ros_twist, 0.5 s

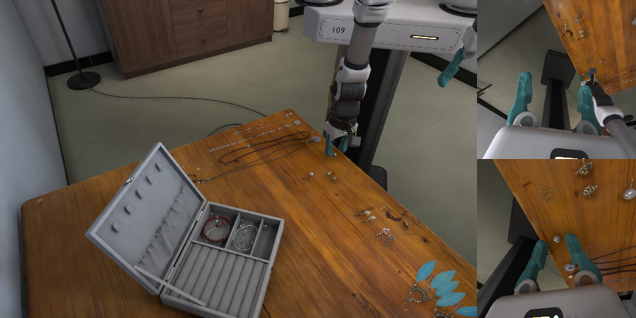R 288 -62 733, 0 0 -100, 64 -77 0, 28. L 401 135 1033, 0 0 -100, 0 -100 0, 72. Camera 1028 -94 1357, -69 -24 -68, -30 95 -3

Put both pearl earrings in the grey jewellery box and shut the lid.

right_twist: {linear: {x: -0.001, y: -0.001, z: -0.020}, angular: {x: 0.00, y: 0.00, z: -0.01}}
right_gripper: {position: 0.007}
left_twist: {linear: {x: 0.000, y: 0.000, z: 0.000}, angular: {x: 0.00, y: 0.00, z: 0.00}}
left_gripper: {position: 0.072}
